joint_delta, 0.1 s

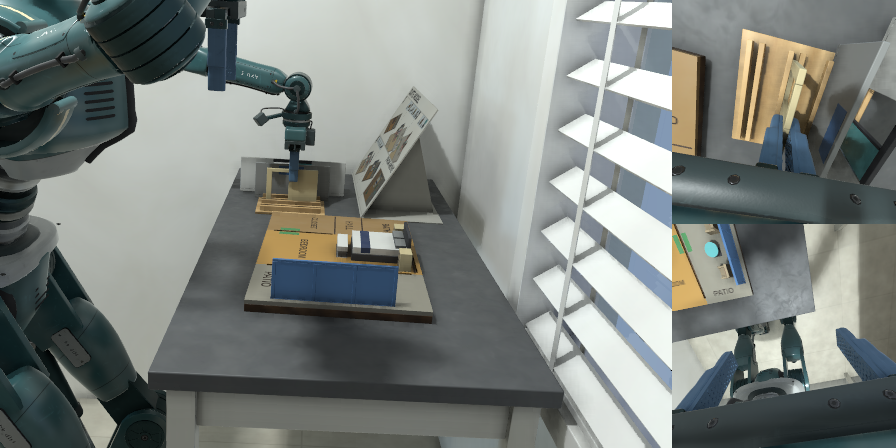R joints 109 41 -65 116 -58 115 -95, 316 -156 379, 0 0 -100, 0 -100 0, 110. L joints 71 82 -82 85 -92 79 3, 404 537 77, 0 0 -100, 0 100 0, 5. Torso joints 385. Base. Camera 426 -1091 487, 5 95 -31, 100 -3 7

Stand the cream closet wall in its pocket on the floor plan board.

R500501500501500500500500 L508504507505500514501495 B500500500
